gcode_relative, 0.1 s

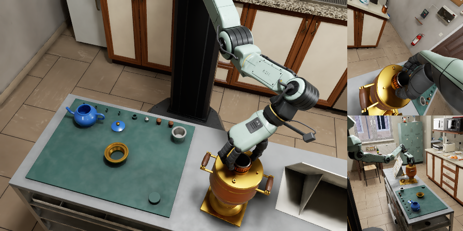R 725 355 288, 1 -1 -100, 60 -80 2, 57, tips 21 15 149, 31 91 150, 8 91 149, -13 51 67. Base. Camera 1274 299 1093, -61 -18 -77, -33 94 4

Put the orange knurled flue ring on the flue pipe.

G91 G1 X0.0 Y0.0 Z0.0 A0.0 B0.0 C0.0 S59.0
M100 (thumb) 0.1 -1.7 0.0
M100 (index) 0.2 2.3 0.1
M100 (middle) 0.0 1.9 0.1
